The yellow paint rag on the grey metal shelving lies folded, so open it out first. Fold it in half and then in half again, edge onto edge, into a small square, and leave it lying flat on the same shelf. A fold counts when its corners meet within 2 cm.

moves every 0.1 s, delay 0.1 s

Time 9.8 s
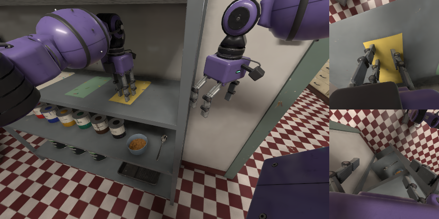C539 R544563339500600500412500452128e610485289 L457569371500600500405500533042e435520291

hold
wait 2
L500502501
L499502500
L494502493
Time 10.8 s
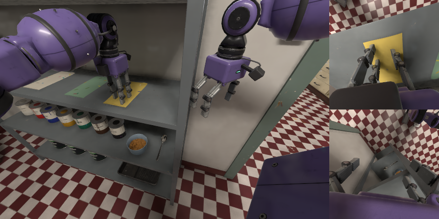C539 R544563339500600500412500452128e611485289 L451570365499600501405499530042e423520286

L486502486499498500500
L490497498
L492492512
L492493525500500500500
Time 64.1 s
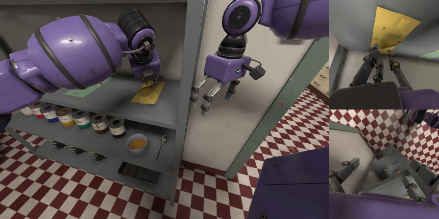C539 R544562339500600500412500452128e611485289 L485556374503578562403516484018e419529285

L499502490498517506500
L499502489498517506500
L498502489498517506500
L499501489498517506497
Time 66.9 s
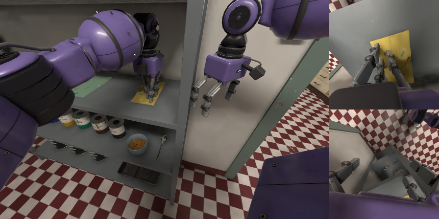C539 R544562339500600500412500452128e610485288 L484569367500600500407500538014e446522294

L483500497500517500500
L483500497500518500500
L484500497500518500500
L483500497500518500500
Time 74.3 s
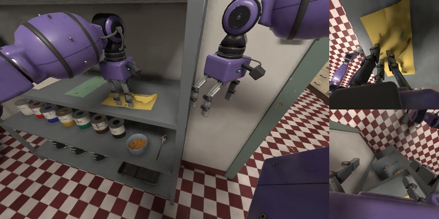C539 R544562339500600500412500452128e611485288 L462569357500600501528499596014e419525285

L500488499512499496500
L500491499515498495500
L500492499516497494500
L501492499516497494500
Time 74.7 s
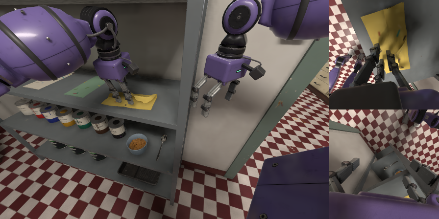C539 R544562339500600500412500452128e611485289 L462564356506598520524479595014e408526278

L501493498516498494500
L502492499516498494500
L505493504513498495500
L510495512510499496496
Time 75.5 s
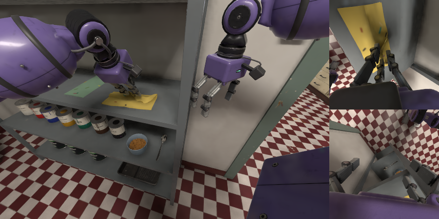C539 R544562339500600500412500452128e611485289 L470561365514587547517451586008e408530278

L506505509487500504500
L503506504485500505500
L502506503484500505500
L502506503483500505500
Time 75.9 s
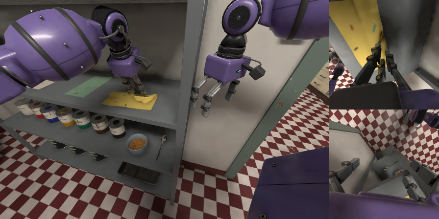C539 R544562339500600500412500452128e611485289 L473563369508596528519471594008e422525286

L501506503483500505500
L501506503484500505500
L502505502487500504500
L501503501490500504500
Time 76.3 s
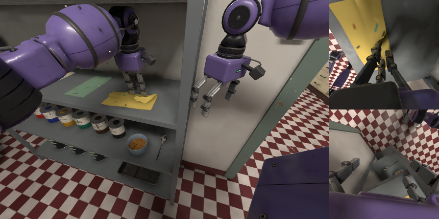C539 R544562339500600500412500452128e611485289 L473566370502600503520497598008e443521293

hold
L500500501499500501500
hold
hold
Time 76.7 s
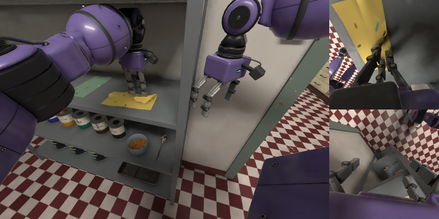C539 R544562339500600500412500452128e611485289 L473567371499600496520504598008e450520294

hold
L504502500
L507504500500501500500
L507506500500502500500
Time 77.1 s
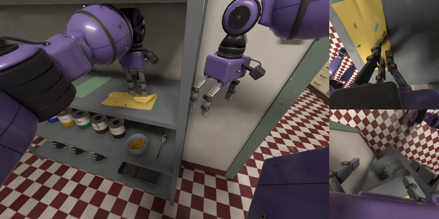C539 R544562339500600500412500452128e611485289 L475567371499600496520504598008e450520294

L505506500
L502505500
L500504499500500500510
L499502497501500500500
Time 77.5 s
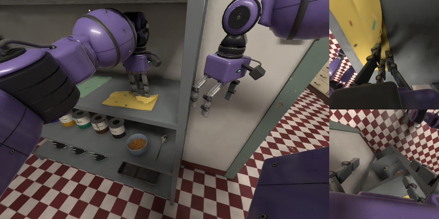C539 R544562339500600500412500452128e611485289 L476569371499600496522504597008e450521294

L499501495501500500521
L499501494501500499500
L499501494501500499523
L498501494
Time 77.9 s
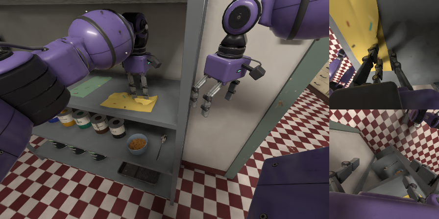C539 R544562339500600500412500452128e611485289 L476569368499600498522502597031e443522293

L498502494500499499513
L499502494
L499502494500500499513
L499502494
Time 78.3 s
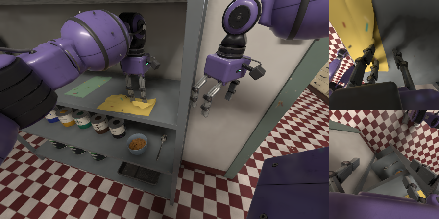C539 R544562339500600500412500452128e611485289 L475569366499600499522502598052e439523292

L498502495500500500513
L498502495
L499503494501500499513
L499503494
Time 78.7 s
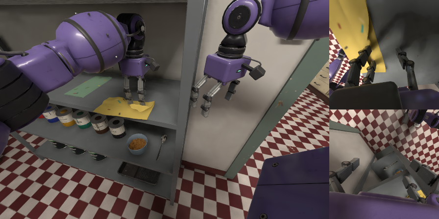C539 R544562339500600500412500452128e611485289 L475570363499600499522501598073e435524291

L498503494500500500513
L499503495
L499503495500500499513
L498504494
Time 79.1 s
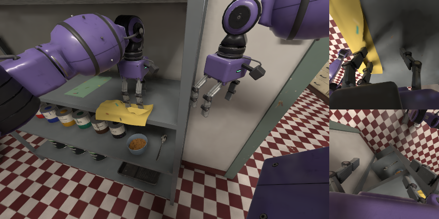C539 R544562339500600500412500452128e611485288 L474571361499600499522501598094e431525290

L498504494500500500513
L499504494500500500500
L499505495
hold
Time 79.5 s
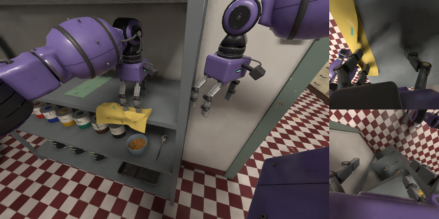C539 R544562339500600500412500452128e611485289 L474572358499600499522501598113e428527289

hold
hold
hold
hold
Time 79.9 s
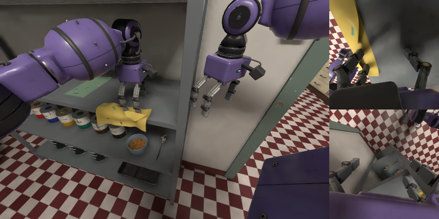C539 R544562339500600500412500452128e611485289 L473573358499600499522501598112e428527289

hold
hold
hold
hold
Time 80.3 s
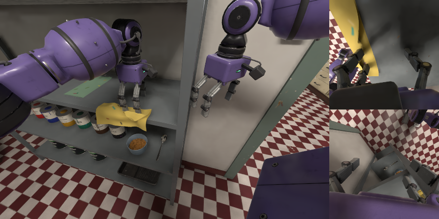C539 R544562339500600500412500452128e611485289 L473573358499600499522501598112e428527289

L502502506
L504502512
L506502517
L507502520
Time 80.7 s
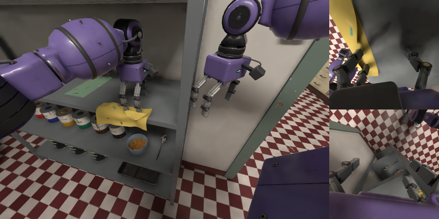C539 R544562339500600500412500452128e611485289 L474573361499600498522502598113e434526291

L507502521
L507502521
L507502521
L508502520
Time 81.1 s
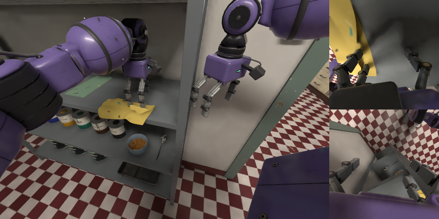C539 R544562339500600500412500452128e611485289 L477573369499600498522502598113e447524294

L508502520
L506501519
L504502512
hold
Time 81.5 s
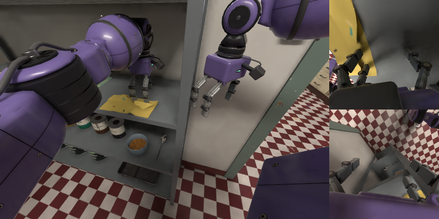C539 R544562339500600500412500452128e610485289 L480573376500600498522502598113e466521295

hold
hold
L500495500501500499491
L500490496501501499475
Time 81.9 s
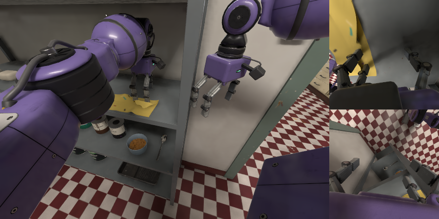C539 R544562339500600500412500452128e610485289 L480572376499600498522502598113e464521295

L500490493
L501494491501502499460
L502496491501502500460
L502496491500502500460
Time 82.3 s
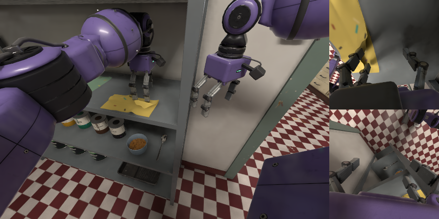C539 R544562339500600500412500452128e611485289 L480569373499600500524500597091e452521294

L502496491500502499474
L501496491500502499477
L501496491
L502496491499501500475
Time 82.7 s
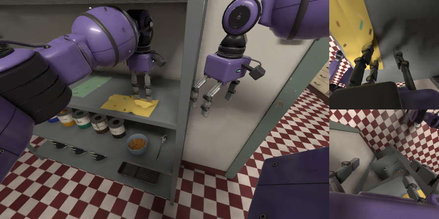C539 R544562339500600500412500452128e611485289 L481567369500600501527499596041e445521293

L501498491497501501500
L500501491495501501478
L501502491495500501500
L501502492495500501485
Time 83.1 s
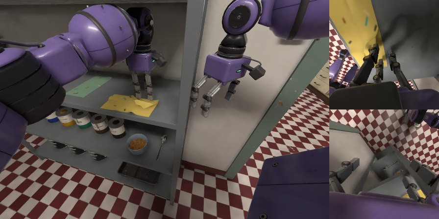C539 R544562339500600500412500452128e611485289 L481567365499600496528504596009e445521293

L500502494
L500503496498500501500
L499505498
L500506500
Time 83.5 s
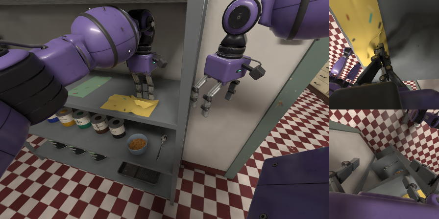C539 R544562339500600500412500452128e611485289 L481568363497600492528509596000e446522294

L500506500
L501505499500500500512
L499502497502500499500
L498499494504500499522
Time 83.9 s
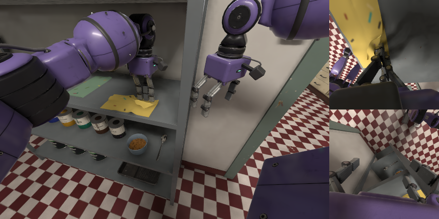C539 R544562339500600500412500452128e611485288 L482570362497600492528508596000e443523293

L497499493504500499500
L498499494502500499532
L499499494501500499500
L499501494500500499521
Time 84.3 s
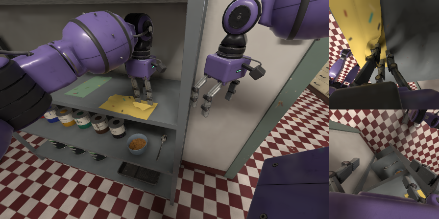C539 R544562339500600500412500452128e611485289 L481569360499600497528503596029e436524291

L498501495
L498501496500500500500
hold
L500501499
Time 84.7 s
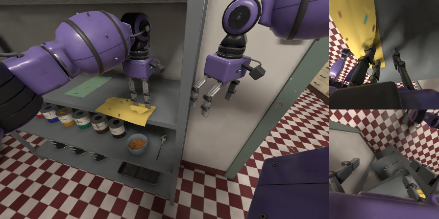C539 R544562339500600500412500452128e611485289 L480569357499600498528502596040e434524291

hold
hold
hold
L501502505
L503502510
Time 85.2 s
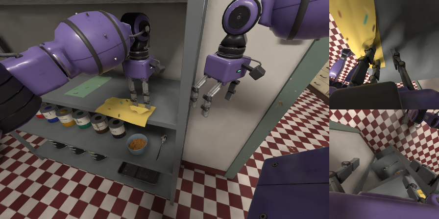C539 R544562339500600500412500452128e611485289 L480569358499600498528503596041e434524291

L505502515
L505502518
L505502519
L506502519
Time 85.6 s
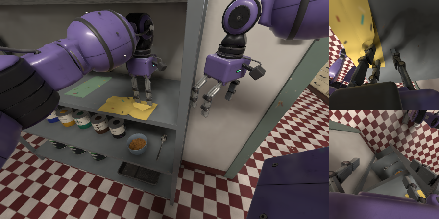C539 R544562339500600500412500452128e611485289 L482569365499600497528503596041e444522293

L506502518
L505500516502500500496
L502495509505500499500
L499490501509500498489
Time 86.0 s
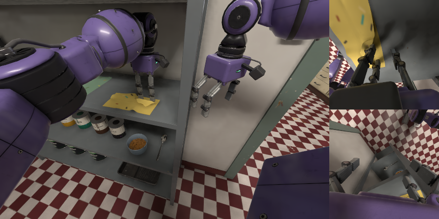C539 R544562338500600500412500452128e610485288 L484568371500600499528501596040e452521294

L496489494514500496500
L497491490517500495486
L498492489517500495500e448513484
L499493490517500494493e456514484
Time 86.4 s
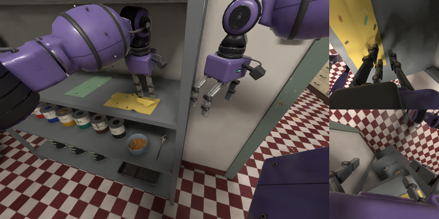C539 R544563339500600500412500452128e611486289 L483565367505597523527477593023e429524289

L498493491517500494500
L497493490516500494495
L498493491514501495500
L499495492511498495500
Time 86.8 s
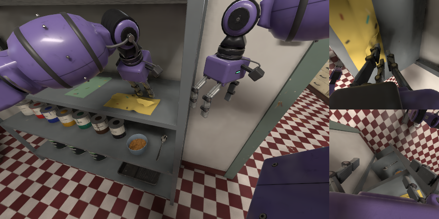C539 R544563339500600500412500452128e611486289 L482562363513588546524452584012e413529281

L500498496503481487500
L500499499496465478500
L500501500493458474500
L500500501492457474500
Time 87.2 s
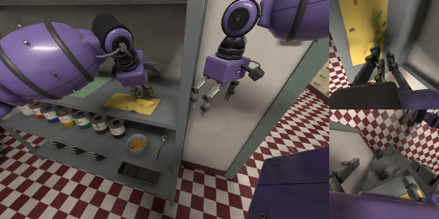C539 R544563339500600500412500452128e611486289 L482561362515584552472453584012e410534280

L500501500492457474500
L500500500493456474500
L500501500493456474500
L501500500493457474500
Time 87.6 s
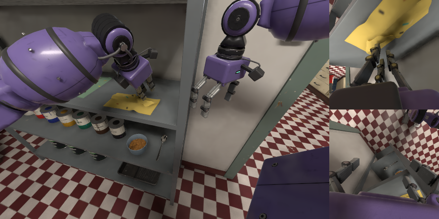C539 R544563339500600500412500452128e611486289 L482561362514585551413486548012e412540281

L500500500492457474500
L500500500492456474500
L500501500493456474500
L500500500493457474500
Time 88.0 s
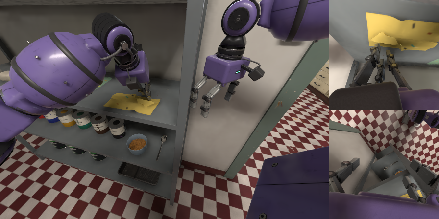C539 R544563339500600500412500452128e611486289 L482561362514585551405526483012e415547282

L500500500493457474500
L500500501493456474500
L500501500493456474500
L501501500492460476503
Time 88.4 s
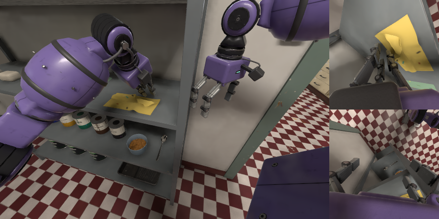C539 R544563339500600500412500452128e611486289 L482561362515585551452551429012e420554283

L501503502490475488500
L501505503488493499496e513484511
L502506503487501504500e510473511
L501507503486502505492e512468512
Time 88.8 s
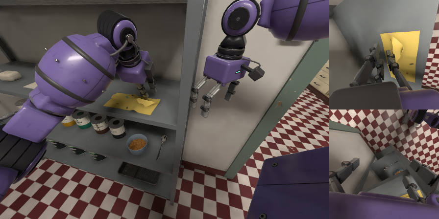C539 R544563339500600500412500452128e611486289 L482563363512592538473540413015e425549286

L501506504485502505500e515467511
L502506504485503505485e519468511
L502505503485503505500e523470510
L501506503486502505500e527472510
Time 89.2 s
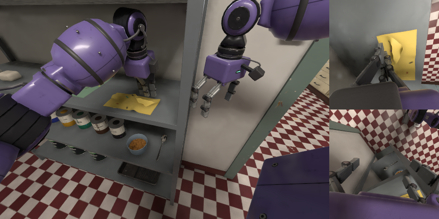C539 R544563339500600500412500452128e611486289 L483566365505599516467516407000e434535291

L501505503488502505500e528475508
L501504503490501504500e527479506
L500502502494501502500e517489503
hold
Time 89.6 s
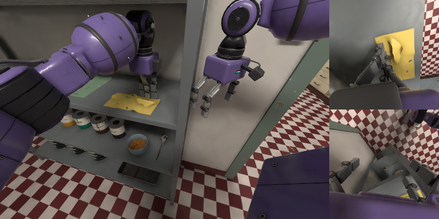C539 R544563339500600500412500452128e610486289 L483568366500600500465500406000e444527294

hold
hold
L501500500
hold
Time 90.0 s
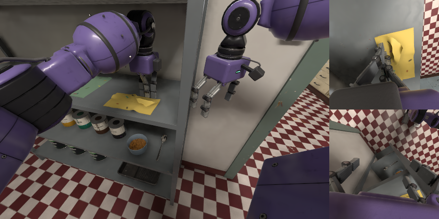C539 R544563339500600500412500452128e611486289 L483568366500600500464500407000e444527294

hold
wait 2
L499502499497495501500
L498504498494491502500
L498505498495494502500
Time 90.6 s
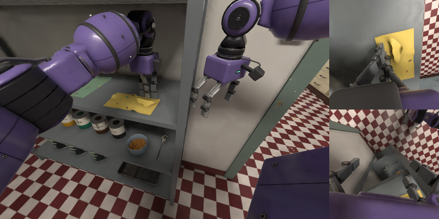C539 R544563339500600500412500452128e611486289 L483568366499600497469497405000e448526294

L499505498496498502500
L499504499
L500503500499500500510
L500502500499500500509
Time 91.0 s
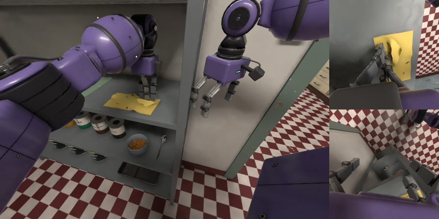C539 R544563339500600500412500452128e611486289 L483570365497600492473492404000e450526295

L500500500499500500519
L500498498501500500500
L499498496502500500530e484499497
L497499494503500499500e479499497
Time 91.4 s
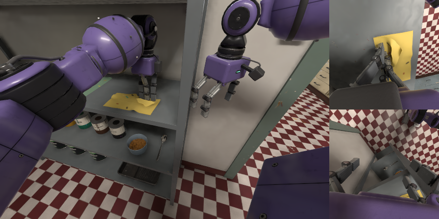C539 R544563339500600500412500452128e610486289 L483570364498600492473492404001e448526294

L497500494503500499534e478499495
L498501494503500499500e480498496
L498502493502500499517e482500496
L498502493
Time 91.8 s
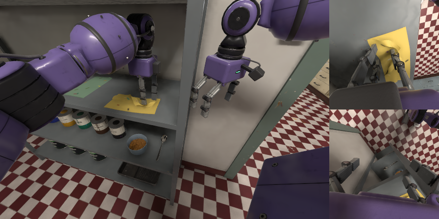C539 R544563339500600500412500452128e611486289 L482569362499600497473497404042e439525292

L498502494501500500500
L499502496
hold
hold
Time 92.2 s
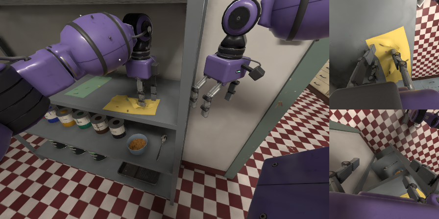C539 R544563339500600500412500452128e611486289 L481569359499600499473499404045e436526292

hold
L500498502499500500490
L501494504499500500490
L502493504500497500490
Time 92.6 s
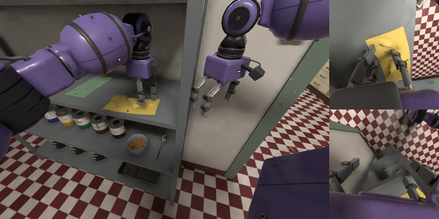C539 R544563339500600500412500452128e611486289 L481569360500600498473498404045e437525292

L501494502500493501490e504491500
L500496500499489501487
L500498500499485500485
L501500500499484499500
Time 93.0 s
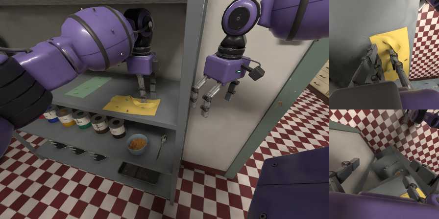C539 R544563339500600500412500452128e611486289 L481567361499600497485497401019e439523292

L501500499499483500496
L500500499499483500500
L500500499499484500496
L500500499499484500500
